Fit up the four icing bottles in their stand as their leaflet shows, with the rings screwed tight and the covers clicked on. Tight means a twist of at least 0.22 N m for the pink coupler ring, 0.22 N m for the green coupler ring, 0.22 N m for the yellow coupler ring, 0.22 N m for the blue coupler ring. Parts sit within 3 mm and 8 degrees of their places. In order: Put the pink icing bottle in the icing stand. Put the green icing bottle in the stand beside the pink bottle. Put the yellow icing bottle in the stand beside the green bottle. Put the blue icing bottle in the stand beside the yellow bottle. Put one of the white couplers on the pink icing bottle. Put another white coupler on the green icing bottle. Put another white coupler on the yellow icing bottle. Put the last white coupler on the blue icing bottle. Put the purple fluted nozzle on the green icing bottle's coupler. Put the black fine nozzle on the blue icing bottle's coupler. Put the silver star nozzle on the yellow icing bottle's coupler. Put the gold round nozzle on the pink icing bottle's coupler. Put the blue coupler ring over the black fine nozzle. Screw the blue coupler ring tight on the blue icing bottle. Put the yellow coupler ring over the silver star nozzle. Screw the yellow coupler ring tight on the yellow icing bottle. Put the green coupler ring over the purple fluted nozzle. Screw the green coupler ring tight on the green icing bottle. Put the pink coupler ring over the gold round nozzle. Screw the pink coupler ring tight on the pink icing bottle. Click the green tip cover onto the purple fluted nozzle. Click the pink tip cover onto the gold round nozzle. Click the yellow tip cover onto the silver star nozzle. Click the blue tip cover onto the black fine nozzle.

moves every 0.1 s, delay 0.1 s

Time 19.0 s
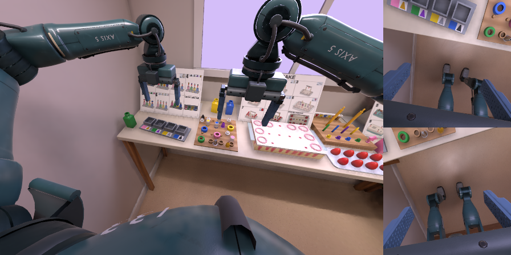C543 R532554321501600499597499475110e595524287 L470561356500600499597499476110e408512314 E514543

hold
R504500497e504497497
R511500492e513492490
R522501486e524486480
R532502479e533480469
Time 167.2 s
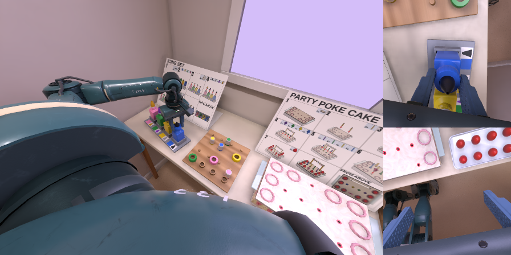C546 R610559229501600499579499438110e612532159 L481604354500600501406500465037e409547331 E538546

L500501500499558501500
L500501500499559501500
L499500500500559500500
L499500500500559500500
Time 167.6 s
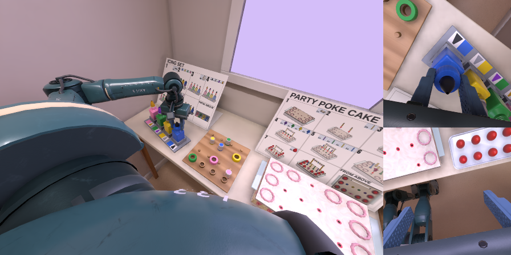C546 R610559229501600499579499438110e612532159 L481604354499600501414499551037e409547332 E538546

L499501500500559500500
L500501500499559500500
L500501500499558500500
L500501499500559500500
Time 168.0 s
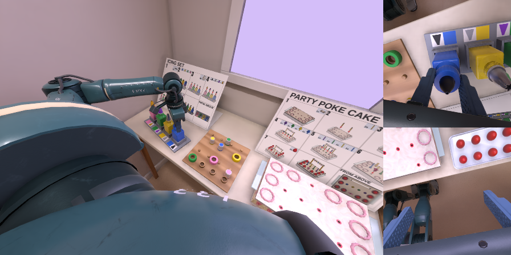C546 R610559229501600499579499438110e612532160 L481604354501600501486500599037e409547332 E538546

L499501499500559500500
L499501500500559500500
L499501500500559501500
L499501500500558501500
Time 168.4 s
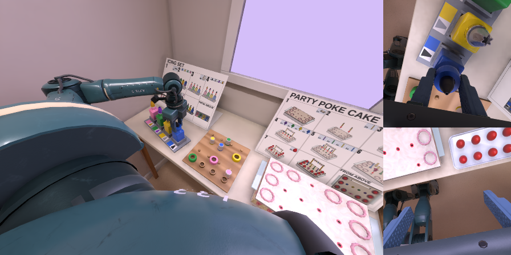C546 R610559229501600499579499438110e612532160 L481604354501600501569499572037e409546332 E538546

L500501500499558501500
L499501500499559501500
L499501500500559500500
L499501500500558500500e499496500
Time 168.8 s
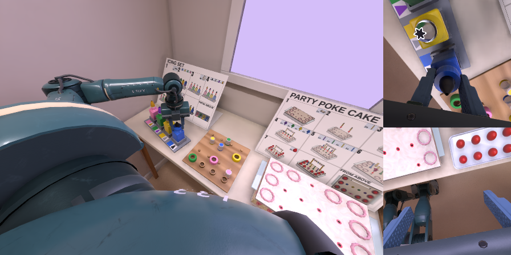C546 R610559229501600499579499438110e612532160 L481605355501600500600499491037e409546331 E538546

L499501500500558501500
L499501500500558501500
L499501500500551501500
L499501500500528500500
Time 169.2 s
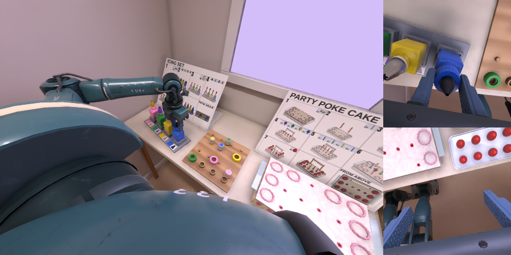C546 R610559229501600499579499438110e612532159 L481605354500600499557499418037e409545332 E538546

L500501500500509500500
hold
hold
L500501500500499500514
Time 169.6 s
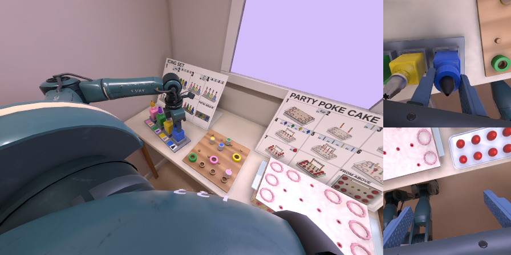C546 R610559229501600499579499438110e612532159 L481605354500600499543499410037e409545332 E538546

L500501500500499500510
hold
hold
L500499500500495500500
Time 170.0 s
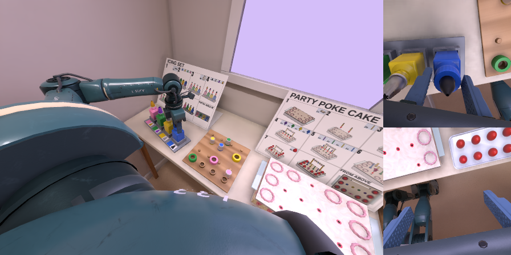C546 R610559229501600499579499438110e612532159 L481605354500600499544499410047e409545332 E538546

L500499500500479500500
L500500500500462500500
L500500500500450500500
L501499501500444500500
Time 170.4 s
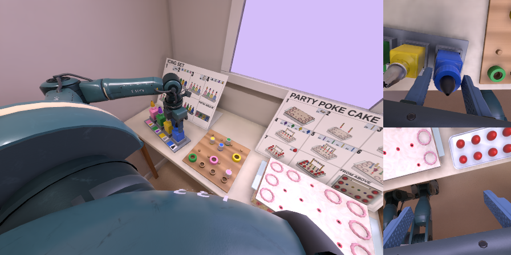C546 R610559229501600499579499438110e612532159 L481605354500600499576499435047e409546332 E538546

L500499501500442500500
L500500500500442500500
L500500499500442500500
L501500499500441500500e500497501
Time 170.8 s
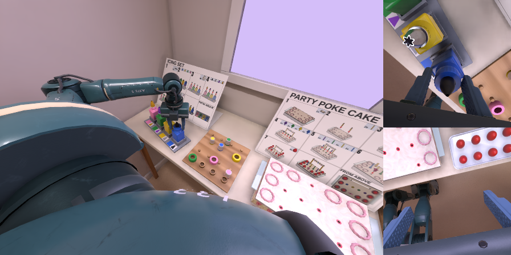C546 R610559229501600499579499438110e612532159 L481605355501600500598499517047e409547332 E538546

L500500500500441500500
L500500500500442500500
L499501500500441500500
L500500500500441500500
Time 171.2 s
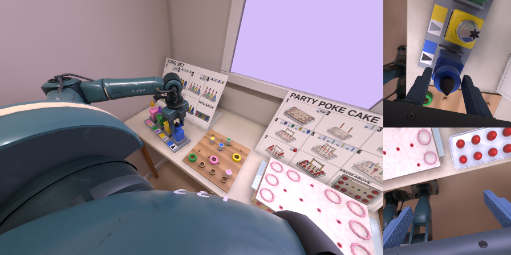C546 R610559229501600499579499438110e612532159 L481605354500600500548500588047e409546332 E538546

L500500500500441500500
L500500500500441500500
L500500500500441500500
L500500500500441500500
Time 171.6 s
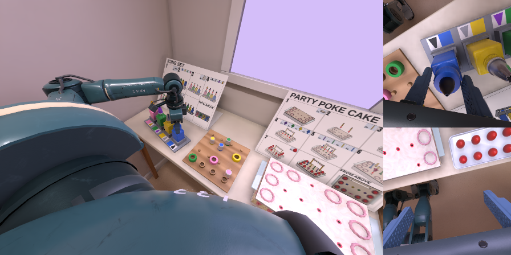C546 R610559229501600499579499438110e612532159 L480605354500600500461500592047e409547332 E538546

L500500500500441500500
L500500500500442500500
L500500500500442500500
L500500500500441500500
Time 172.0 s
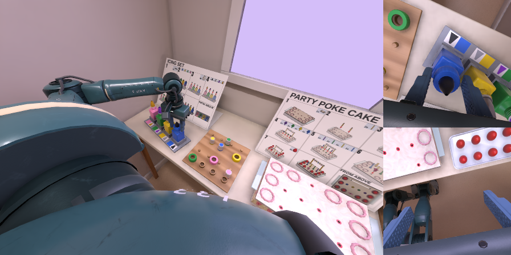C546 R610559229501600499579499438110e612532159 L481605354500600500404500527047e409547331 E538546

L500500500500442500500
L500500500500447500500
L500500500500461500500
L501500500500477500486
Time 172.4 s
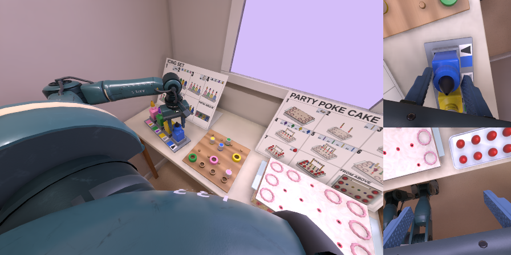C546 R610559229501600499579499438110e612532159 L481605354500600500415500448047e409548331 E538546

L501500500500490500500
L500500500
hold
L499500500500506501500
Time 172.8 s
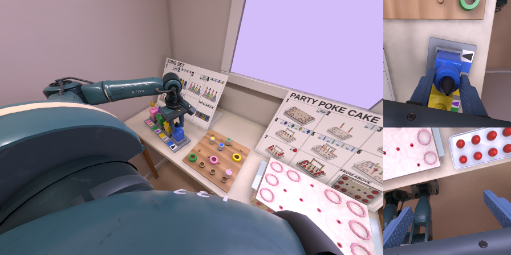C546 R610559229501600499579499438110e612532159 L481605354500600500423500436038e409548331 E538546

L500500500500524501500e501496502
L500501500500541500500
L499500500500552500500
L499500500500556500500
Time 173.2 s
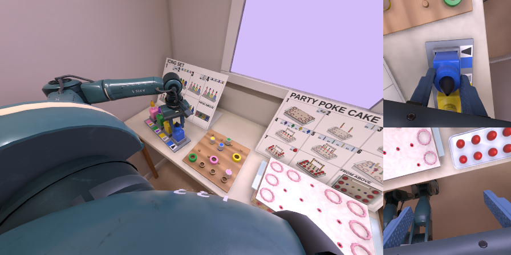C546 R610559229501600499579499438110e612532160 L481605354500600500403500475038e409547332 E538546

L499501500500558500500
L500501501500558500500
L500501501500558500500
L499501500500559500500
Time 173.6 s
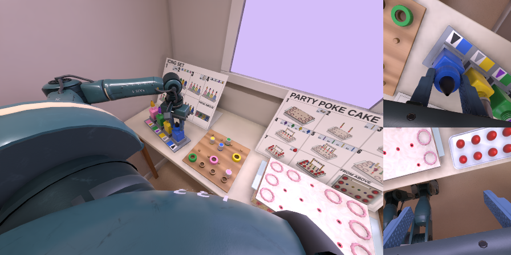C546 R610559229501600499579499438110e612532160 L481605354500600500420500560038e409547332 E538546

L499501500501559500500
L500501500501559500500
L500501500500559500500
L500501500500559500500
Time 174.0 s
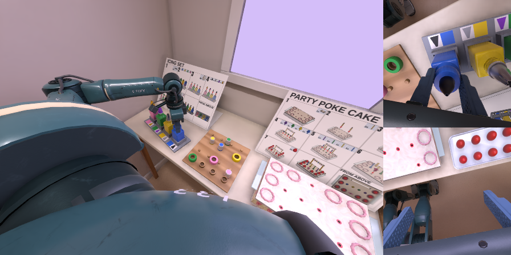C546 R610559229501600499579499438110e612532160 L481605354501600501497499600038e409547332 E538546

L500501500500558500500
L500501500500558500500
L500501500500559500500
L500501500500556500500
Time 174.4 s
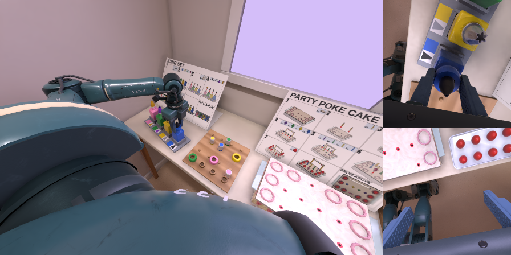C546 R610559229501600499579499438110e612532160 L481605355501600500576499566038e409546332 E538546

L500501500500545500500
L500501500500530500500
L500501500500516500500
Le501496501
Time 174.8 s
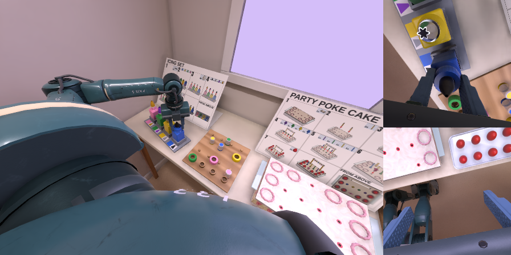C546 R610559229501600499579499438110e612532160 L481605355501600500599499512038e409546332 E538546

hold
hold
hold
L500500500500503500490
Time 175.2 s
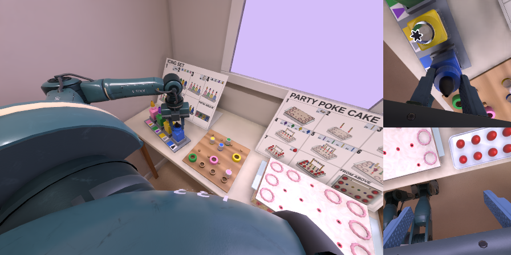C546 R610559229501600499579499438110e612532160 L481605355500600500600500510038e409546332 E538546

L500500500500506500500
L500500500500507500500
L500500500500508500500
L500500500500508500500
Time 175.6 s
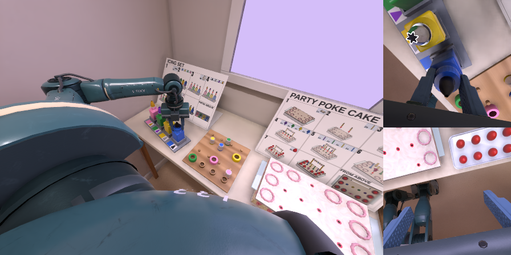C546 R610559229501600499579499438110e612532159 L481605355500600500600500501037e409546332 E538546

L500500499500508500500
L500500500500508500500
L499500500500508500500
L499500500500507500500
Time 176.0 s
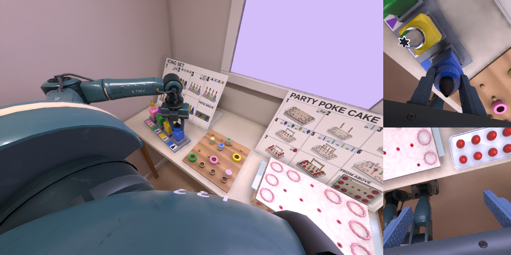C546 R610559229501600499579499438110e612532159 L481605355501600500599499488037e409545332 E538546

L499500500500507500500
L500500500500508501500
L500500500500508501500
L499500500500508500500
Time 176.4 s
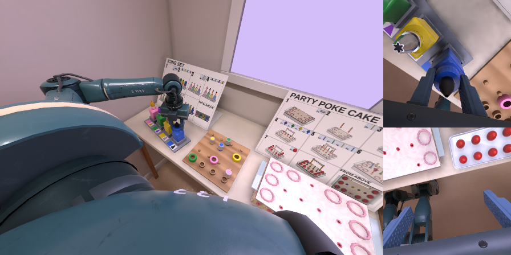C546 R610559229501600499579499438110e612532159 L481605355500600500597500477037e409546332 E538546

L499500499500508500500
L500500499500508500500
L500500500499507501500
L500500500499508501500
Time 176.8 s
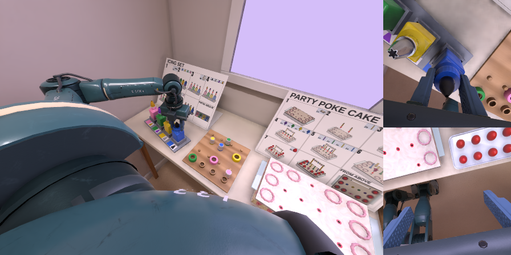C546 R610559229501600499579499438110e612532159 L481605355501600500594499465037e409545332 E538546

L500500499500508500500
L499500499500508500500
L500500499500508500500
L500500500500508500500
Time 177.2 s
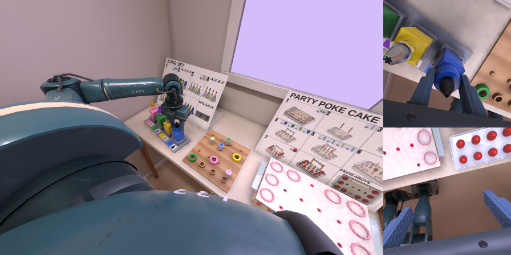C546 R610559229501600499579499438110e612532159 L481605355501600500589499455037e409545332 E538546

L500500500499508500500
L500500499499506500500
L500500499500505500500
L500500499500504500500
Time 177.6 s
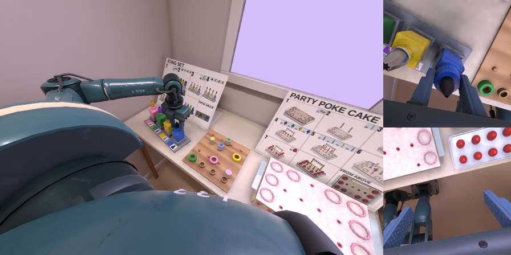C546 R610559229501600499579499438110e612532159 L481605354500600499585499447037e409545332 E538546

L500500500500504500500
L500500500500504500500
L500500500500503500500
L500500500500504500500
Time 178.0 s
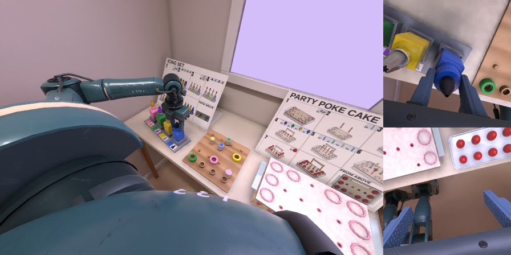C546 R610559229501600499579499438110e612532159 L481605354500600499582499443037e409545332 E538546

L500500500500504500500
L500500500500504500500
L500500500500504500500
L500500500500503500500
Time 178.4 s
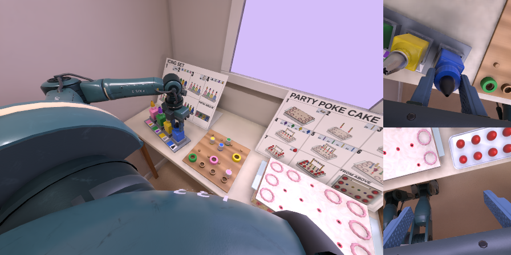C546 R610559229501600499579499438110e612532159 L481605354500600499580499440037e409545332 E538546

L500500500500503500500
L500500500500506500500
L500500500500508500500
L500500500500509500500
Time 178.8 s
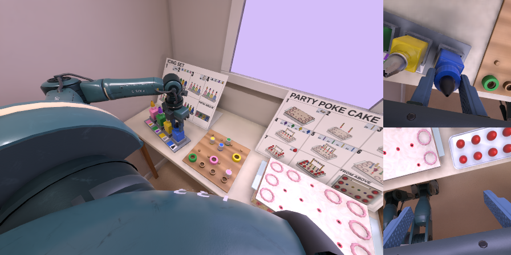C546 R610559229501600499579499438110e612532159 L481605354500600499576499435037e409545332 E538546

L500500500500509500500
L500500501500508500500
L500500501500508500500
L500500501500509500500
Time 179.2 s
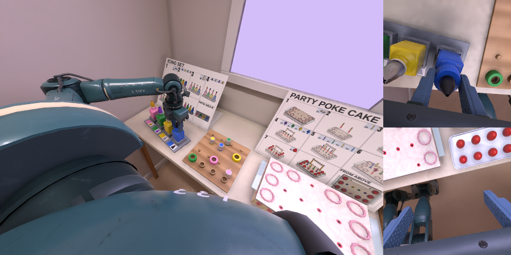C546 R610559229501600499579499438110e612532160 L481605354500600499568499427037e409545332 E538546

L500500500500498500500
hold
hold
hold
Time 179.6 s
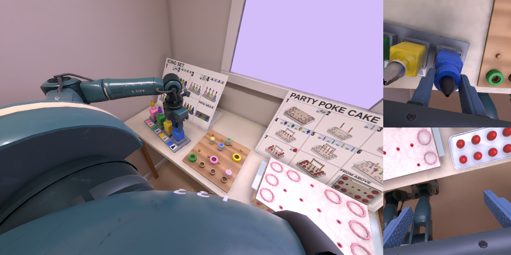C546 R610559229501600499579499438110e612532159 L481605354500600499568499427036e409546332 E538546

hold
L500500500500500500514
L500499500
L500491499
L501481499500499500500
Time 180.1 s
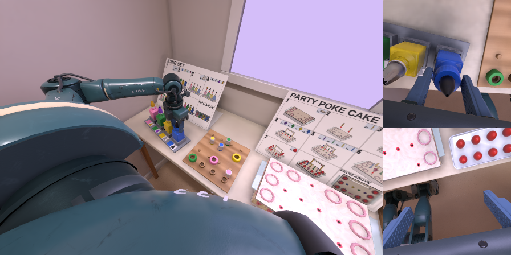C546 R610559229501600499579499438110e612532159 L481605354500600499568499427050e409545332 E538546

L505471498500497500500
L512465495500494500500
L523474491500489500500
L532487488500484500503
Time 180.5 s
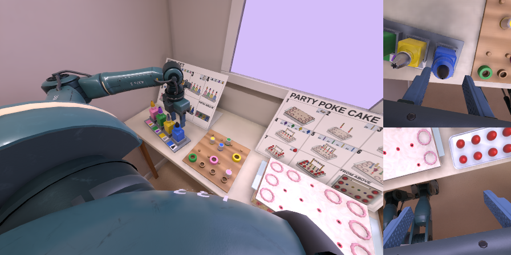C546 R610559229501600499579499438110e612532160 L485592353500600500573500432050e414545335 E538546

L537497486499482500500
L538504486500482500495
L538509485500482500500
L539511485500482500500
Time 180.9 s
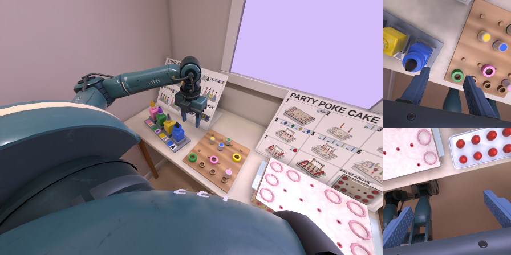C546 R610559229501600499579499438110e612532159 L501591347500600500589499454048e430552342 E538546

L538514486500482500500
L537518485500482500500
L537520484500482499500
L537520484500482499500
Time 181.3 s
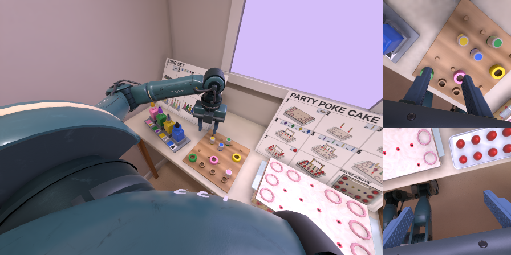C546 R610559229501600499579499438110e612532159 L518598340500600499598500480048e447559344 E538546

L537519485500482500500
L537518485500483500500
L537518485500483499500
L536519486500482499500
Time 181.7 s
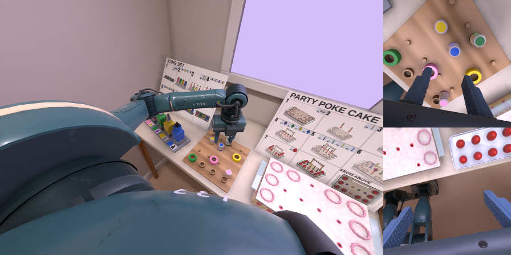C546 R610559229501600499579499438110e612532159 L534607333500600499600500507048e463565342 E538546

L532523487500484499500
L527526490500488500500
L517524494500492500500
L507519497
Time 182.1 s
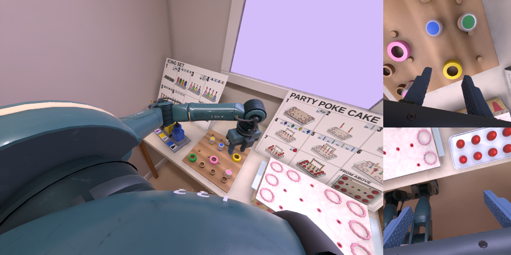C546 R610559229501600499579499438110e612532159 L548617328500600499596500529048e474570337 E538546

L501510499
L499503500500500499500
hold
hold
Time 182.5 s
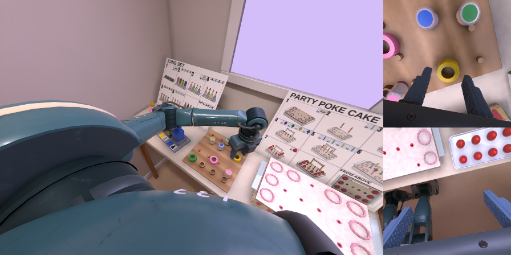C546 R610559229501600499579499438110e612532159 L548621328501600499595499531048e474571336 E538546

L501506501
L501512501
L501513501
L501511501
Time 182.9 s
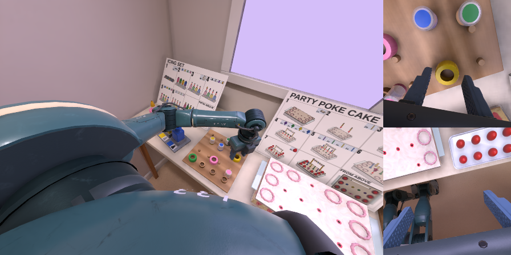C546 R610559229501600499579499438110e612532159 L548624328501600499595499531048e474573336 E538546

L501507500
L500504500500500500485
hold
hold
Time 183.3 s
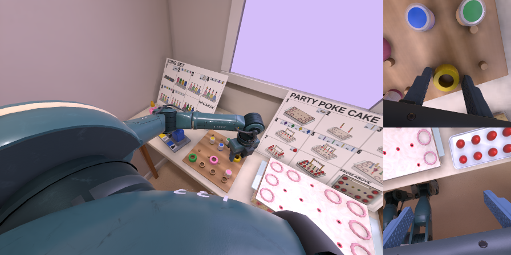C546 R610559229501600499579499438110e612532159 L549627328501600499595499531040e474573335 E538546

hold
L500498500
L500491501
L499482502500498500500
